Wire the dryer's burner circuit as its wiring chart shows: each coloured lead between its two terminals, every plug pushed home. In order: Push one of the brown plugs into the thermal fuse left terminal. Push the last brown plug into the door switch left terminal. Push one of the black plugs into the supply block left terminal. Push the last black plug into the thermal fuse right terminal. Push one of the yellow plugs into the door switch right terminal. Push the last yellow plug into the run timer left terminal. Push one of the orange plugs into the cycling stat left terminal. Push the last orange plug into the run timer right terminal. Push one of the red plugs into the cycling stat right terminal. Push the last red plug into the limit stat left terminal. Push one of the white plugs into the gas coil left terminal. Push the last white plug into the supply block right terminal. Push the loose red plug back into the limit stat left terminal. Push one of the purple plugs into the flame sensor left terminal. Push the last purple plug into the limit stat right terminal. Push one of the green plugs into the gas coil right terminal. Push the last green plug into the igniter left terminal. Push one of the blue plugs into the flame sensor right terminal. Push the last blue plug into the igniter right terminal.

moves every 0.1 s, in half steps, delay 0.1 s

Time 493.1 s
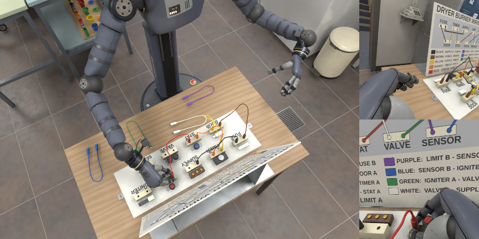C563 R478774323569571515530490405005t516533624i516560626m507545563r490543556l478542551e399728407 L593749420424559473473509596096t515512623i521394624m504394625r487393622l472396602e582744519

Ri500503500m500500502r500499502l500499501
Ri499502500m500498506r500498506l501498505
Rt499498501i499502500m500499504r500499504l501499504
Rm499499507r500498506
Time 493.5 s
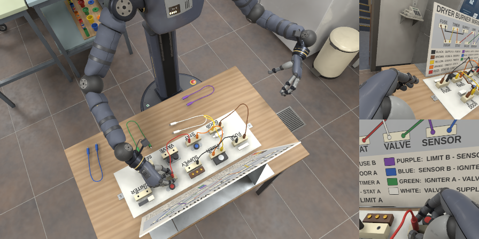C563 R478774323569571515530490405007t515531624i515563626m507543568r490542561l478540555e399728407 L593749420424559473473509596096t515512623i521394624m504394625r487393622l472396602e582744519

R500494500498500505500r500499505l501498503
R499490503495502509500m499500505r500498503l501498503
R501486502496502511500m500500502r500500502
R502490504498502510500m500500502l500500501
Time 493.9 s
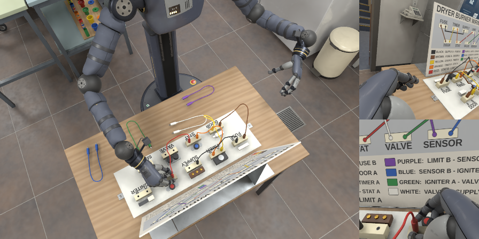C563 R478773324565575513530490405009t515530625i515564626m506543573r490540565l479538558e397725406 L593749420424559473473509596096t515512623i521394624m504394625r487393622l472396602e582744519

R500492500498500505500l500501501
hold
R500500500l500501501
hold
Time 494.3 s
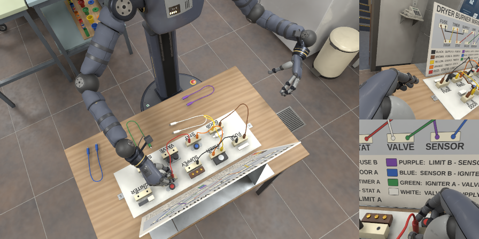C563 R478772324564576512530490405009t515530625i515564626m506543574r490540566l479539559e396724406 L593749420424559473473509596096t515512623i521394624m504394625r487393622l472396602e582744519

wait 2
R502496499
R501494497
R501494497
R499498498501500502500
R500500500
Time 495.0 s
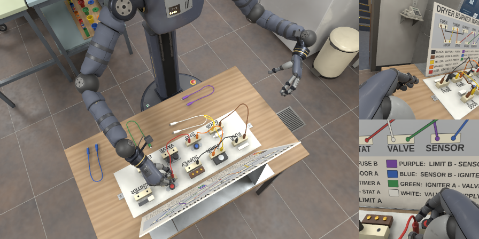C563 R479771323564576512530490405009t515530625i515564626m506543574r490540566l479539559e396724405 L593749420424559473473509596096t515512623i521394624m504394625r487393622l472396602e582744519

hold
Rt500506500i500495500
Ri500494500
Rt500506500i501494500
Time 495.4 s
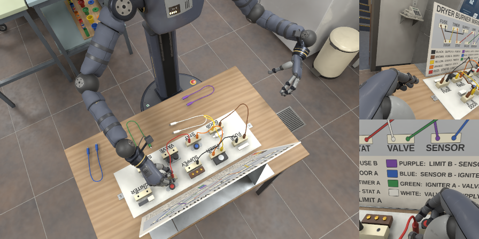C563 R479771323563577512530490405005t515532625i515562626m506543574r490540566l479539559e396723405 L593749420424559473473509596096t515512623i521394624m504394625r487393622l472396602e582744519

Rt500501500i501494500
Rt500502499i500496500
Rt501507498i501494498m500500499
Rt501512496i501491496m500500497r500500497l500500497
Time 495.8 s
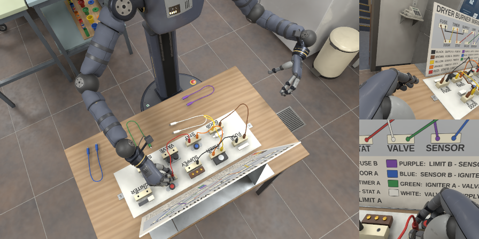C563 R479771323563577512530490405001t515534625i516557626m506543574r490540566l479539559e396723405 L593749420424559473473509596096t515512623i521394624m504394625r487393622l472396602e582744519

hold
Rt501512497m500500497r500500497l501500497
Rt501511497m500500497r500500497l501501498
Ri502491497m500500497l501501498
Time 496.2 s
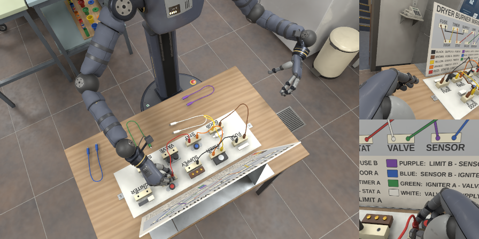C563 R479771323563577512530490405000t515535625i516557626m506544570r490540562l479540555e396723405 L593749420424559473473509596096t515512623i521394624m504394625r487393622l472396602e582744519

Rm500500497r500500497l500500498
Rm500500497r500500497l500500498
hold
Rm500500497r500501497l500501498
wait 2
R500498500m500501498r500501499l500501499
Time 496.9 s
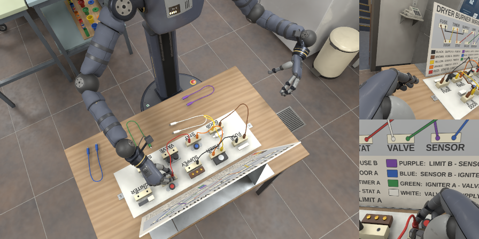C563 R479771323563577512530490405000t515535625i517557626m506544565r490541557l479541552e396723405 L593749420424559473473509596096t515512623i521394624m504394625r487393622l472396602e582744519

R502496499
hold
Rr499501499
hold
hold
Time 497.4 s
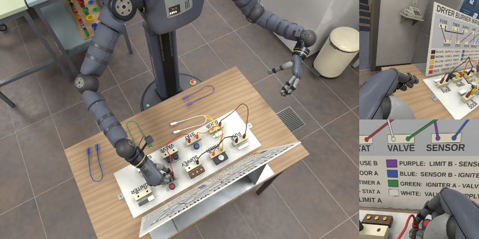C563 R479771323563577512530491405001t515535625i517557626m506545563r490542556l478542551e396723405 L593749419424559473473509596096t515512623i521394624m504394625r487393622l472396602e582744519

R500500500t502515495i502487495r500501500
R500502500t502517494i502485494
R502504499
R502506499i502485494
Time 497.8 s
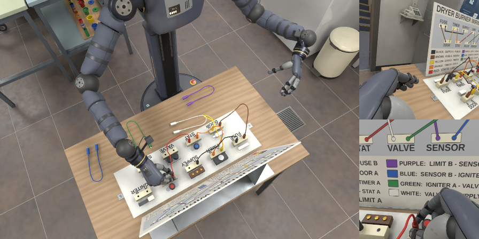C563 R479771323563577512530490405000t516536625i516557625m506545563r490543556l478542551e397724405 L593749420424559473473509596096t515512623i521394624m504394625r487393622l472396602e582744519

R502508499
R500510500
hold
hold
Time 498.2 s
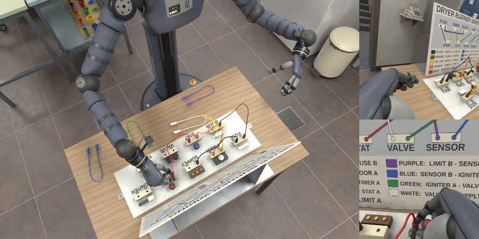C563 R479771323563576512530490405000t517536625i516557625m506545563r490543556l478542551e397724405 L593749420424559473473509596096t515512623i521394624m504394625r487393622l472396602e582744519

R501510502
R499512503
R499516503
hold
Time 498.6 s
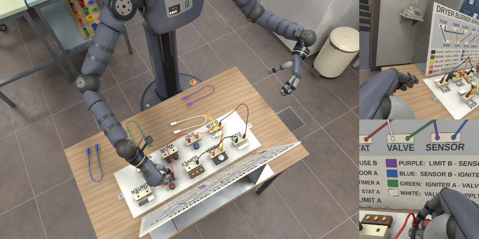C563 R479772323564576512530490405000t517536624i516557625m506545563r490543556l478542551e397724405 L593749420424559473473509596096t515512623i521394624m504394625r487393622l472396602e582744519

R499516503
R499516503501500502500
Rt498516494i502484494
hold
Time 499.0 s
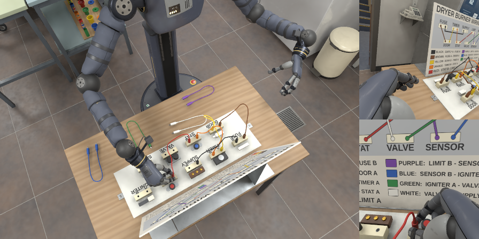C563 R479772323564576511530489405000t518536624i516557625m506545563r490543556l478542551e397724405 L593749420424559473473509596096t515512623i521394624m504394625r487393622l472396602e582744519

hold
R499518503
R497520504
R497520504
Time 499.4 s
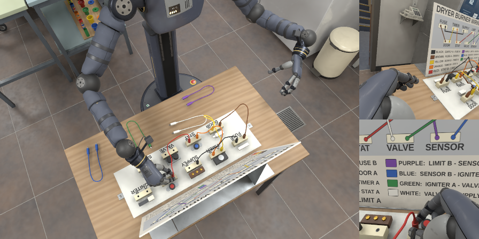C563 R479772323564576511530489405000t517536624i516557625m506545563r490543556l478542551e397725406 L593749420424559473473509596096t515512623i521394624m504394625r487393622l472396602e582744519

hold
Rt497515495
hold
hold
R499520503
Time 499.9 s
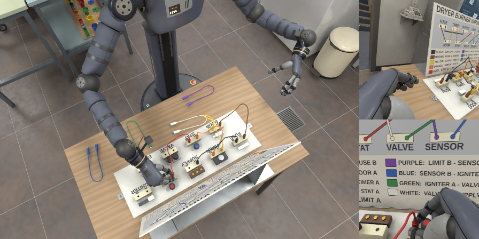C563 R478772323564576511530489405000t517536624i516557625m506545563r490543556l478542551e397725406 L593749420424559473473509596096t515512623i521394624m504394625r487393622l472396602e582744519

R497522504
hold
hold
hold
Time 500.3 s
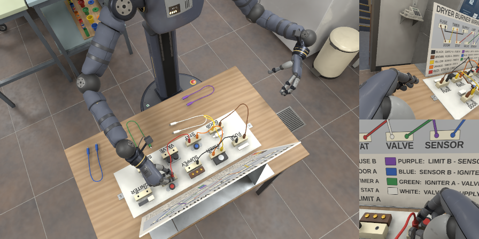C563 R478773323564576511530489405000t517536624i516557625m506545563r490543556l478542551e397725406 L593749420424559473473509596096t515512623i521394624m504394625r487393622l472396602e582744519

Rt496515495i503483494
R499514503
R499510503
R499506503
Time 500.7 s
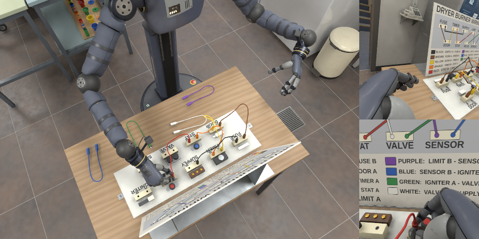C563 R478773323564576511530489405000t516536625i516557626m506545563r490543556l478542551e397725406 L593749420424559473473509596096t515512623i521394624m504394625r487393622l472396602e582744519

R499502503
R500500504
R499496503
R498494501
